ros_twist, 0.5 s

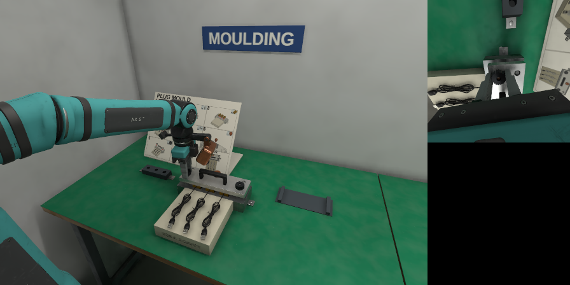R 454 -216 881, 0 0 -100, 98 -18 0, 28. Base. Camera -230 -384 1382, 87 9 -48, 8 -100 -3

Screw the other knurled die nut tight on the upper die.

twist: {linear: {x: 0.000, y: 0.001, z: 0.000}, angular: {x: 0.00, y: 0.00, z: -0.04}}
gripper: {position: 0.000}
cmd_vel: {linear: {x: 0.000, y: 0.000}, angular: {z: 0.000}}
